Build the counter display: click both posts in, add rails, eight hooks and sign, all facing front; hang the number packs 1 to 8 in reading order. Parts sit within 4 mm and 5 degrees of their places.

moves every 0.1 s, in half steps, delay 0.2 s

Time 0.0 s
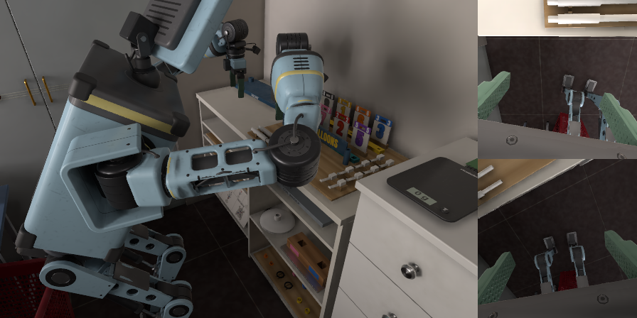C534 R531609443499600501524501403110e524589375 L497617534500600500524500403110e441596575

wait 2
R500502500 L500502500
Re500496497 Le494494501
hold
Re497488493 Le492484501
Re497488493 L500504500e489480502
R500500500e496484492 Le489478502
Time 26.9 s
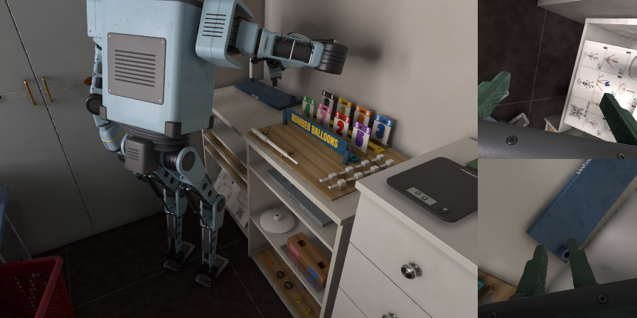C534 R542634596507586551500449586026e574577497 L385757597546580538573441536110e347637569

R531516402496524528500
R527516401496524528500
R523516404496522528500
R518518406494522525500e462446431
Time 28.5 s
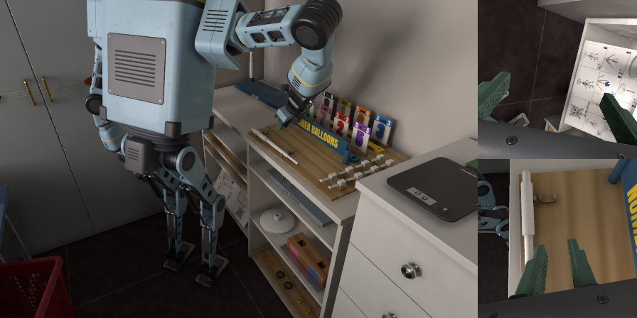C534 R537651519476583551584491553026e543543446 L385757597546580538573441536110e346637569

R475530492499508508500
R485526506
R493520509
hold
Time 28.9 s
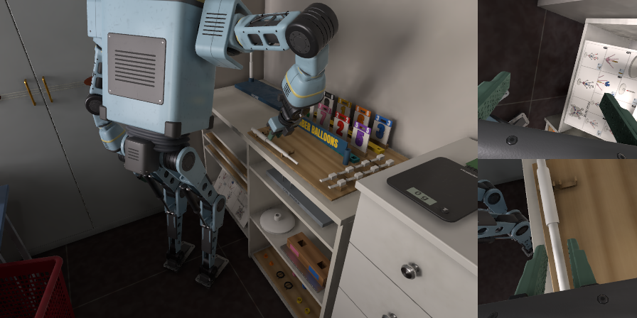C534 R531656515474582552589499546026e543547445 L385757597546580538573441536110e346637569

hold
hold
R495510505
R492520513
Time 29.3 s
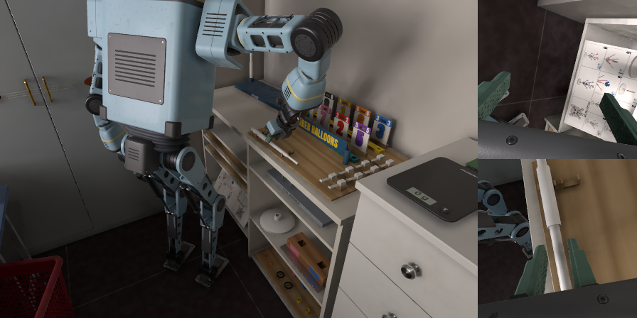C534 R530659516474582552589499546026e546549447 L385757597546580538573441536110e346637569

R494522513498500502500
R495518509
R495514509500500500500
R495512507
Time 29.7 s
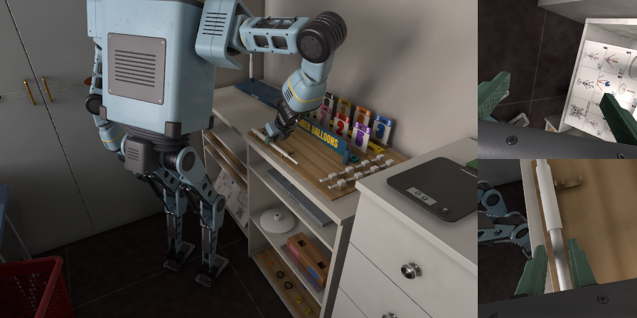C534 R529662518474582551589500546026e551551451 L385757597546580538573441536110e346637569

R497508504
hold
hold
R500500500500500500474
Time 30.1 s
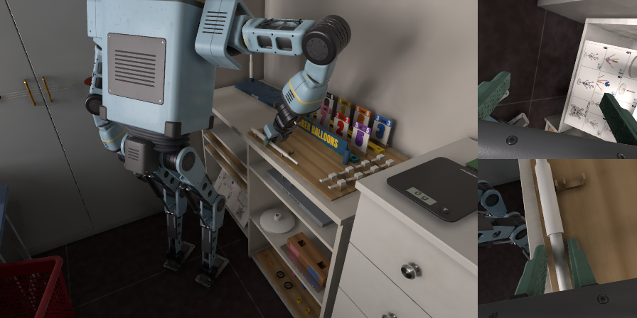C534 R528665519474582551589500546026e555554454 L385757597546580538573441536110e346637569

hold
hold
hold
R498498500
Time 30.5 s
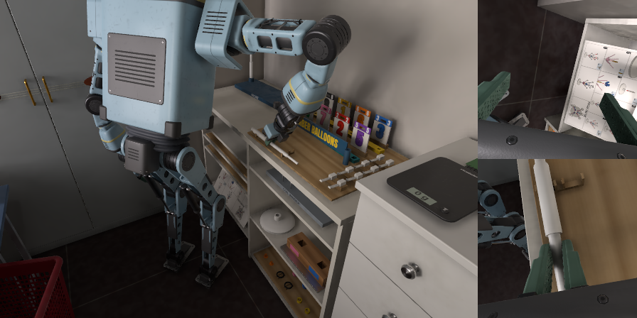C534 R528665519474582551589500546013e555554454 L385757597546580538573441536110e346637569

R498494500
R498488500
R498484500
R500484500
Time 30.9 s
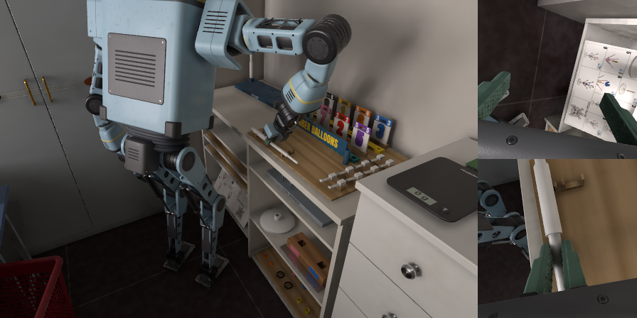C534 R528664519474582551589500546013e555553454 L385757597546580538573441536110e346637569

R502480500
R502474500
R500474500
R498478502
